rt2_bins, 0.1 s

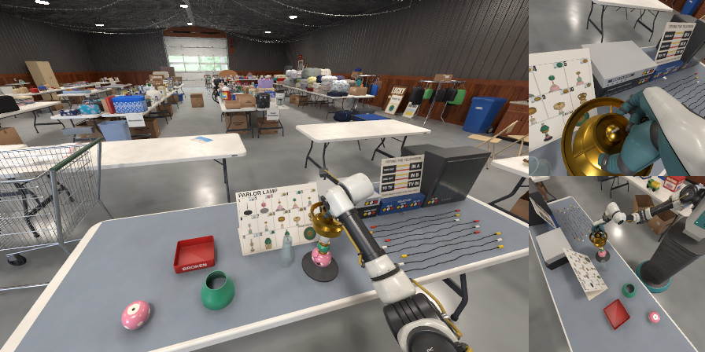R 539 -515 1058, 30 17 -94, 50 -87 0, 39, tips 15 9 124, 15 84 126, 6 44 74, -10 40 66, -21 39 59. Base. Camera 81 -42 1530, 81 -35 -47, -40 -92 0

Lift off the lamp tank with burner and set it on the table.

0 128 128 128 128 128 128 197 129 134 126 129 122 126 128 128 128 128 128 128 128 128 128 128 128 128
